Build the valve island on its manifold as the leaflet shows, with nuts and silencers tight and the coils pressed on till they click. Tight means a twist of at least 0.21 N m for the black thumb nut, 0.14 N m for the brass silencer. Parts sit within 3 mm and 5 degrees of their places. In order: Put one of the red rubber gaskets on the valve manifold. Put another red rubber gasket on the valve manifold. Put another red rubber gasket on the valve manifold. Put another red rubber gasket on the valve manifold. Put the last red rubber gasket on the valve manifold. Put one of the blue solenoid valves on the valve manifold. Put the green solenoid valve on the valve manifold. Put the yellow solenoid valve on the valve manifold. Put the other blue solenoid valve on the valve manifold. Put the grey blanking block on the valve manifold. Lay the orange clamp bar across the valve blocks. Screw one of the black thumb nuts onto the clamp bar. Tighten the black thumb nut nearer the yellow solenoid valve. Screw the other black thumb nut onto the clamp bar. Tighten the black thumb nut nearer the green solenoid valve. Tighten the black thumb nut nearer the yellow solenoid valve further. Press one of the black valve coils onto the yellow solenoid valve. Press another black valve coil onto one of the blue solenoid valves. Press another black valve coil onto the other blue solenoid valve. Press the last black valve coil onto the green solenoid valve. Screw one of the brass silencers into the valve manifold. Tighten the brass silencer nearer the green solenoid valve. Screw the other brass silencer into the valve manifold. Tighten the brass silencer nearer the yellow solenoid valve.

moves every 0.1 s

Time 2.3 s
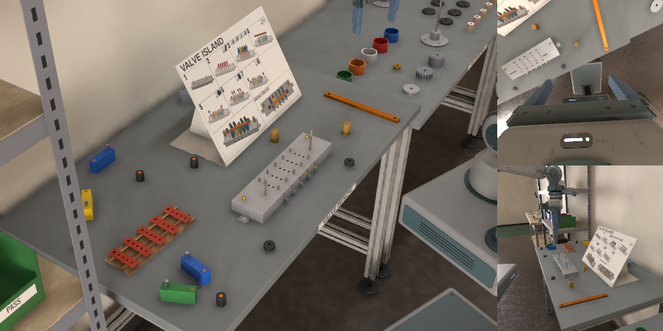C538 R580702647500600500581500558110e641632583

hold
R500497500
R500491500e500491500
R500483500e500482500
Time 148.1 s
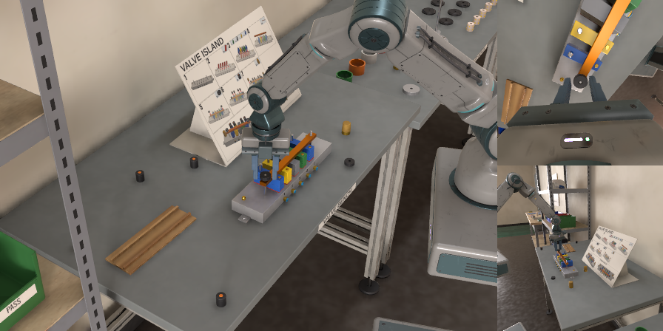C538 R511767576500600500600500506035e561644541

R500500500500446500500
R500500500500446500500
R500500500500445500500
R500500500500446500500e504497516
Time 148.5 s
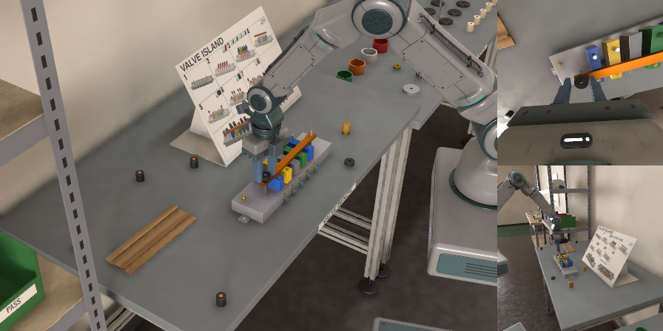C538 R511767576500600500564500577035e563641550

R500500500500446500500
R500500500500446500500
R500500501500446500500
R500500501500446500500
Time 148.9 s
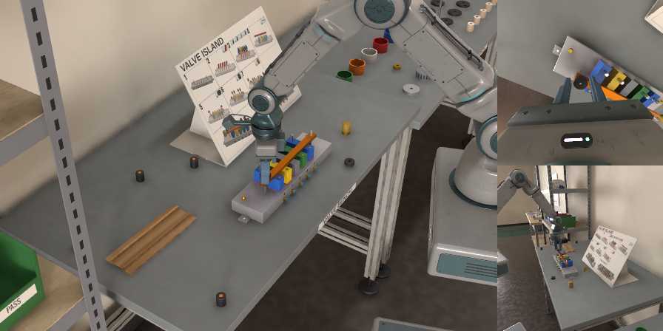C538 R511767576500600500489500599035e565640558

R500500500500446500500
R501500499500446500500
R501500500500446500500
R500500500500458500465
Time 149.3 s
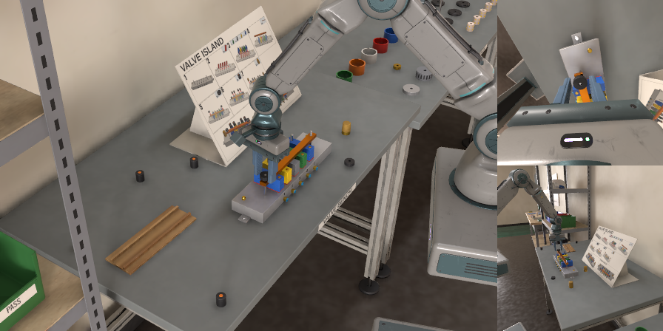C538 R511767576500600500421500561035e567640566

R500500500500479500500
hold
hold
R499500500500513500500
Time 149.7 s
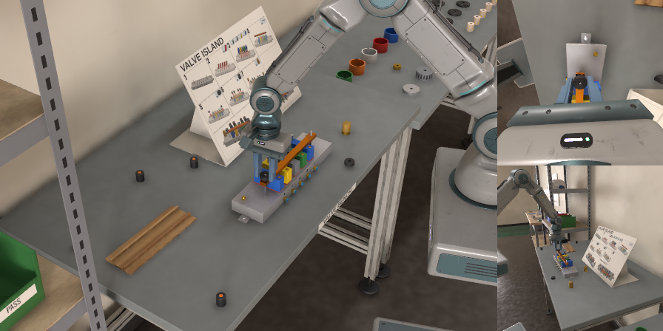C538 R511767576500600500411500545027e568641568

R499500500500535500500
R499500500500552500500
R500500500500557500500
R500500500500558500500
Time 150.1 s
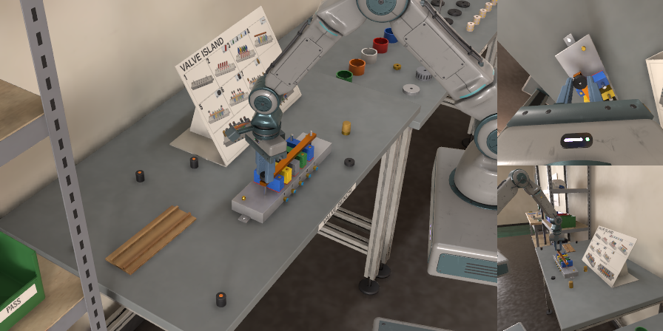C538 R511767576500600500457500590027e566640562

R500499500500558500500
R500499499500557500500
R500499499500557500500
R500499499500557500500e493504474
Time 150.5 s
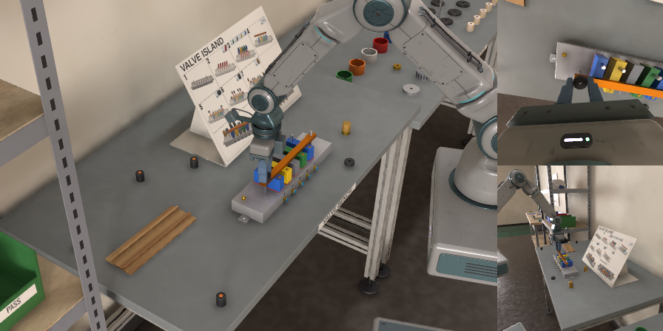C538 R511767576500600500540500592027e564641553

R500499499500557500500
R500499499500557500500
R499499499500557500500
R499499498500557500500
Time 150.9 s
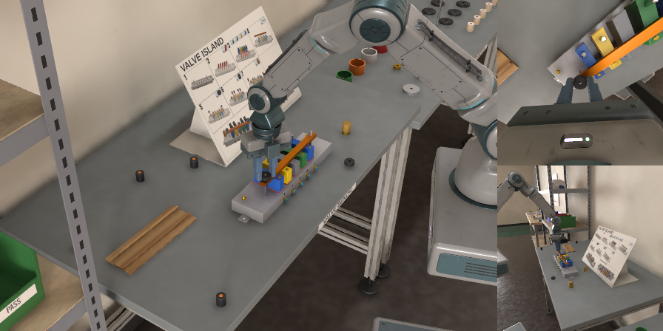C538 R512767576500600500595500531027e561643543

R499499498500557500500
R499499498500557500500
R499498498499557500500
R498498498499545500500
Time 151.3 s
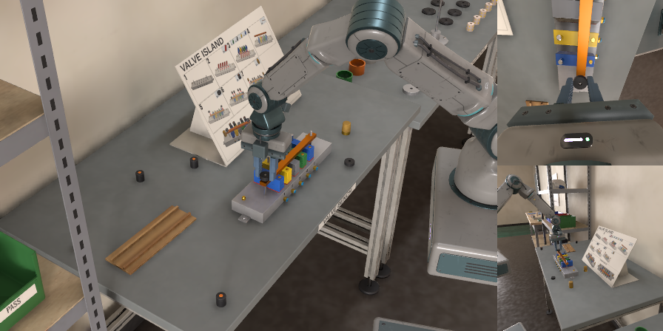C538 R512767576500600500586500449027e559647534

R498498498500522500500
hold
hold
R498498498499499501510
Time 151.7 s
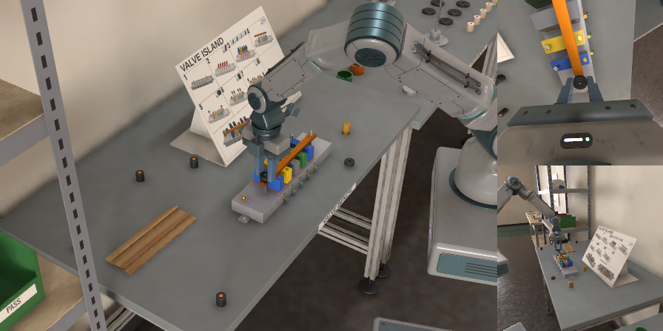C538 R512767576501600501574500433027e558648532

R498498498499499501507
hold
R500500500500500500500
R501501502
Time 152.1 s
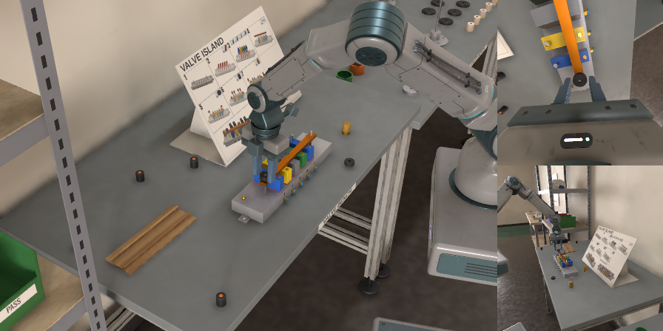C538 R511766576500600500574500433034e558647532

hold
hold
hold
R501491500500499500500
